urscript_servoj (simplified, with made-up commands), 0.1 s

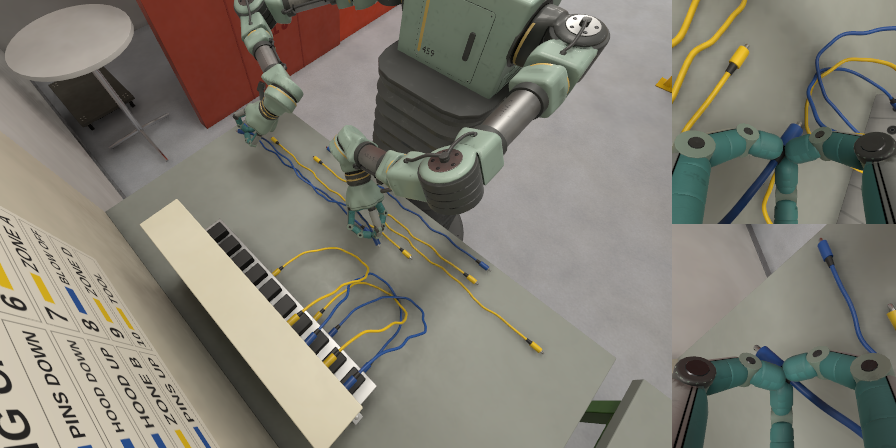R joints 71 52 -93 119 92 -138 3, 472 -380 113, 30 -59 -75, -34 67 -66, 3, tips 0 -8 129, 11 2 133, -9 3 133. L joints 85 6 -117 103 120 -134 39, 450 120 88, 24 61 -75, 28 70 66, 6, tips 0 10 131, 11 -4 133, -11 -4 133. Torso joints 459. Base. Camera 762 331 839, -31 -36 -88, -71 70 -3
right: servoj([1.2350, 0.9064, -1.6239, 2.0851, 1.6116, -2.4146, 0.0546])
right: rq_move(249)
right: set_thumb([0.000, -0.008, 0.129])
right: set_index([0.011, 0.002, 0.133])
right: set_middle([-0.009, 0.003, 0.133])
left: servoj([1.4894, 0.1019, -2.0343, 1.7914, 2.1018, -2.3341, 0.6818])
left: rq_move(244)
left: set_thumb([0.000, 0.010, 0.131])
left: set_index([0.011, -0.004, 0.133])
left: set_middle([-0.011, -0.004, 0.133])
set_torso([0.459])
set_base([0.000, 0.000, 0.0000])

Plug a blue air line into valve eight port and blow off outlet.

right: servoj([1.2777, 0.9657, -1.5316, 2.2542, 1.5452, -2.3435, -0.2763])
right: rq_move(255)
right: set_thumb([0.000, -0.007, 0.128])
right: set_index([-0.001, -0.001, 0.125])
right: set_middle([0.002, -0.001, 0.125])
left: servoj([1.4803, 0.1697, -1.9387, 1.9645, 1.9558, -2.4408, 0.4730])
left: rq_move(255)
left: set_thumb([0.000, 0.009, 0.131])
left: set_index([-0.001, -0.001, 0.124])
left: set_middle([0.001, -0.001, 0.124])
